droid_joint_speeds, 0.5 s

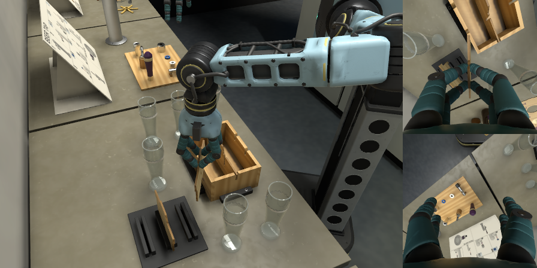R joints 103 11 -88 58 99 -101 -42, 558 -55 1083, 0 0 -100, 0 100 0, 112, tips 19 -66 131, 19 66 131, -19 66 131, -19 -66 131. L joints 18 111 -27 109 107 -76 11, 370 481 982, 0 0 -100, -100 -5 0, 0, tips 19 5 130, 19 -9 130, -19 -8 130, -19 6 129. Torso joints 689. Camera 265 959 1486, 16 -73 -67, -98 -21 0

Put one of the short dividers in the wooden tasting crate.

[0.00, 0.00, 0.00, 0.00, 0.00, 0.00, 0.00, 0.00, 0.000, 0.000, 0.000, 0.000, 0.000, 0.000, 0.000, 0.000, 0.000, 0.000, 0.000, 0.000, 0.15, 0.05, -0.02, 0.30, 0.02, -0.04, -0.46, 1.00, 0.000, 0.000, 0.000, 0.000, 0.002, 0.000, 0.000, 0.000, 0.000, 0.000, 0.003, 0.001, 0.000]
